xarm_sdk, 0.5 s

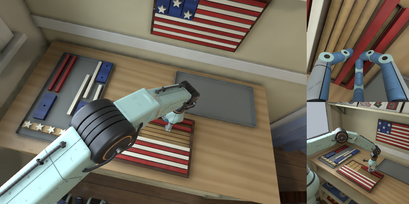R 477 -415 873, -6 7 -100, 99 -8 -7, 10, tips 0 -19 146, 7 7 142, -6 7 142. Base. Camera 160 -308 1647, 47 -3 -88, 14 -99 10
arm.set_servo_cartesian([477.2, -415.3, 873.4, -176.1, -3.8, 85.1])
arm.set_gripper_position(59)
arm.move_thumb(0.0, -18.9, 146.5)
arm.move_index(7.1, 7.4, 142.4)
arm.move_middle(-6.3, 7.4, 142.4)
base.move(0.0, 0.0, 0.0)

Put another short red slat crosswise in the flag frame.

arm.set_servo_cartesian([475.0, -417.1, 871.9, -176.4, -2.9, 85.6])
arm.set_gripper_position(0)
arm.move_thumb(0.0, -0.9, 137.4)
arm.move_index(5.1, -4.7, 138.4)
arm.move_middle(-4.3, -5.6, 138.4)
base.move(0.1, 0.1, 0.0)
